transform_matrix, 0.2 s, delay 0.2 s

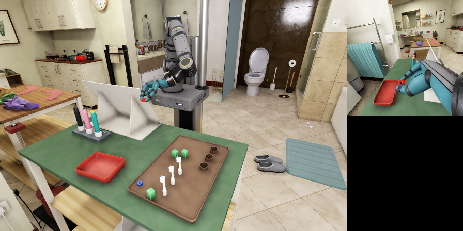R 523 150 263, 79 -8 -60, -11 -99 0, 6, tips 13 25 104, 13 50 105, 5 38 53. Base. Camera 1039 601 507, -77 -47 -43, -51 86 -4
matrix: 0.600 -0.105 0.793 0.523 -0.065 -0.994 -0.083 0.150 0.797 -0.002 -0.603 0.263; gripper: 0.006; thumb: 0.013 0.025 0.104; index: 0.013 0.050 0.105; middle: 0.005 0.038 0.053
base: 0.000 0.000 0.000

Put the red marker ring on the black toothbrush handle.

matrix: 0.547 -0.413 0.728 0.536 -0.252 -0.911 -0.328 0.029 0.798 -0.004 -0.602 0.279; gripper: 0.000; thumb: 0.014 0.029 0.103; index: 0.014 0.047 0.104
